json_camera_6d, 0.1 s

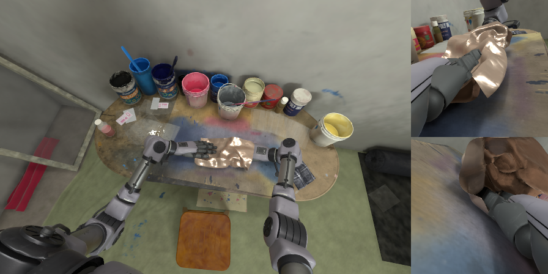R 189 107 825, -36 29 89, -89 -40 -22, 30, tips 55 104 74, 30 144 96, 5 154 99, -20 146 96, -44 121 87. L -36 118 776, 40 68 62, -87 48 3, 28, tips 56 -104 74, 30 -141 100, 5 -153 102, -20 -145 97, -44 -122 85. Base. Camera 1248, 0 -42 -91
{"right": {"position": [0.189, 0.107, 0.825], "rotation": [-0.294, 0.866, -0.404, -0.887, -0.405, -0.224], "gripper": 0.030, "thumb": [0.055, 0.104, 0.074], "index": [0.030, 0.144, 0.096], "middle": [0.005, 0.154, 0.099], "ring": [-0.020, 0.146, 0.096], "little": [-0.044, 0.121, 0.087]}, "left": {"position": [-0.036, 0.118, 0.776], "rotation": [0.281, 0.555, -0.783, -0.874, 0.484, 0.030], "gripper": 0.028, "thumb": [0.056, -0.104, 0.074], "index": [0.030, -0.141, 0.100], "middle": [0.005, -0.153, 0.102], "ring": [-0.020, -0.145, 0.097], "little": [-0.044, -0.122, 0.085]}, "base": [0.000, 0.000, 0.000]}

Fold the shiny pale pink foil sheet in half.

{"right": {"position": [0.189, 0.110, 0.826], "rotation": [-0.295, 0.865, -0.406, -0.892, -0.401, -0.207], "gripper": 0.030, "thumb": [0.055, 0.104, 0.075], "index": [0.030, 0.142, 0.098], "middle": [0.005, 0.153, 0.100], "ring": [-0.020, 0.144, 0.099], "little": [-0.044, 0.122, 0.085]}, "left": {"position": [-0.036, 0.120, 0.776], "rotation": [0.282, 0.548, -0.787, -0.877, 0.480, 0.020], "gripper": 0.028, "thumb": [0.056, -0.104, 0.074], "index": [0.030, -0.144, 0.096], "middle": [0.005, -0.154, 0.102], "ring": [-0.020, -0.144, 0.098], "little": [-0.043, -0.121, 0.087]}, "base": [0.000, 0.000, 0.000]}
